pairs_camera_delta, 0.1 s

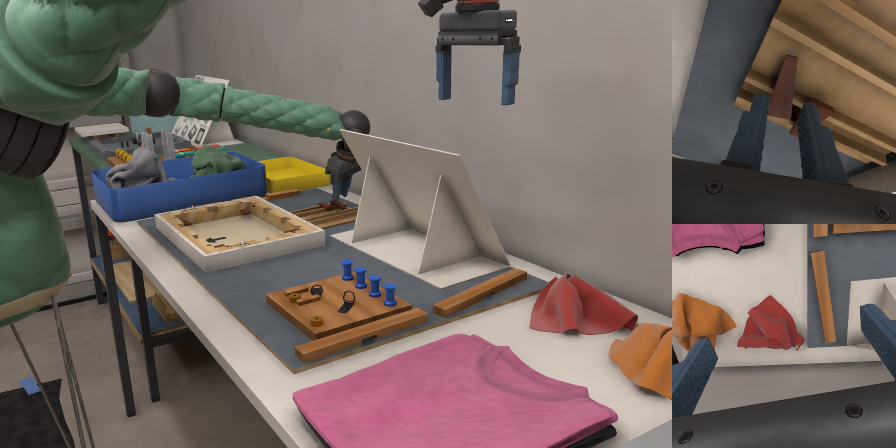R 213 -199 995, 4 95 30, -64 -21 74, 110. L 11 -85 1811, -17 80 58, -67 34 -66, 24. Base. Camera 530, -4 -95 -30

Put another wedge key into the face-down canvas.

R: position x=+2 y=+1 z=+0 rotation rx=+0.0 ry=+0.0 rz=+0.1 | L: position x=+6 y=+16 z=+4 rotation rx=+4.5 ry=-1.8 rz=+1.7 | base forward=+0 left=+0 turn_left=+0.0
